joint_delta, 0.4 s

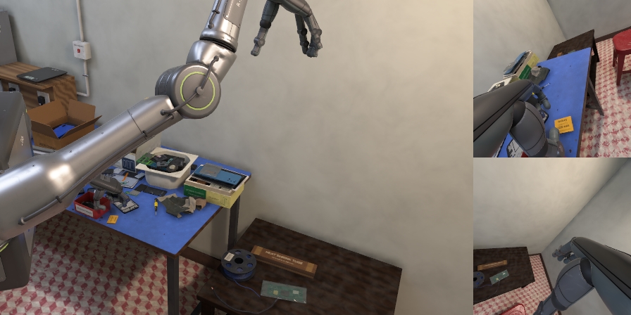R joints 111 6 46 11 -116 27, 739 33 818, 0 0 -100, 100 0 0, 114, tips 18 -13 147, 25 124 148, 5 125 149, -15 125 145, -33 123 122. L joints -32 52 114 39 -38 12, 322 544 52, 0 1 -100, -100 5 0, 27, tips 19 -25 128, 20 -87 130, 8 -52 89, -12 -48 78, -26 -46 71. Torso joints 843. Camera 302 -856 1054, 31 82 -48, 94 -32 7

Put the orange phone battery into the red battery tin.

R500500500500500500500 L503492489513503482499t500500500i500500500m500500500r500500500l500500500
